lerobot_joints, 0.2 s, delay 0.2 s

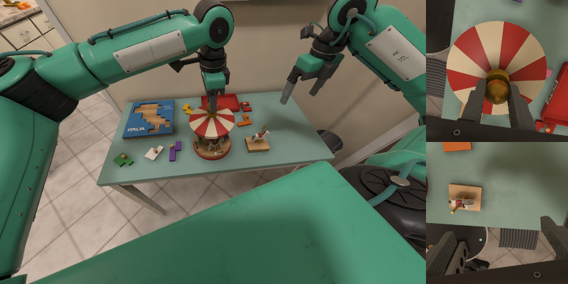R joints 67 84 -38 125 -74 115 -136, 385 -431 239, 0 0 -100, 0 -100 0, 110. L joints 98 -4 -79 88 98 -101 172, 467 -161 218, 1 2 -100, 98 -19 0, 28. Torso joints 516. Camera 123 -30 518, 55 -22 -81, -37 -93 0
{"right_j1.pos": 67.2, "right_j2.pos": 83.7, "right_j3.pos": -38.3, "right_j4.pos": 125.3, "right_j5.pos": -74.4, "right_j6.pos": 114.8, "right_j7.pos": -136.1, "right_grip.pos": 100, "left_j1.pos": 98.3, "left_j2.pos": -4.1, "left_j3.pos": -79.1, "left_j4.pos": 87.6, "left_j5.pos": 97.5, "left_j6.pos": -101.4, "left_j7.pos": 172.3, "left_grip.pos": 26, "t1.pos": 516.0}

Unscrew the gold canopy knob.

{"right_j1.pos": 67.2, "right_j2.pos": 83.7, "right_j3.pos": -38.3, "right_j4.pos": 125.3, "right_j5.pos": -74.4, "right_j6.pos": 114.8, "right_j7.pos": -136.1, "right_grip.pos": 100, "left_j1.pos": 98.3, "left_j2.pos": -4.1, "left_j3.pos": -79.1, "left_j4.pos": 87.6, "left_j5.pos": 97.6, "left_j6.pos": -101.4, "left_j7.pos": 172.3, "left_grip.pos": 40, "t1.pos": 516.0}
